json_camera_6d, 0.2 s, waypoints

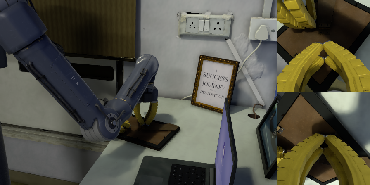R 22 127 1232, -4 95 30, 98 -1 18, 0. L -49 138 1176, 73 55 41, 25 34 -91, 0. Camera 571, 1 -94 -35
{"right": {"position": [0.022, 0.127, 1.232], "rotation": [-0.177, -0.305, 0.936, 0.983, -0.014, 0.182], "gripper": 0.000}, "left": {"position": [-0.049, 0.138, 1.176], "rotation": [0.637, -0.762, -0.113, 0.251, 0.344, -0.905], "gripper": 0.000}}

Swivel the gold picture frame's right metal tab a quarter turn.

{"right": {"position": [0.025, 0.123, 1.235], "rotation": [-0.178, -0.305, 0.936, 0.983, -0.014, 0.182], "gripper": 0.000}, "left": {"position": [-0.052, 0.158, 1.184], "rotation": [0.643, -0.758, -0.110, 0.252, 0.346, -0.904], "gripper": 0.000}}
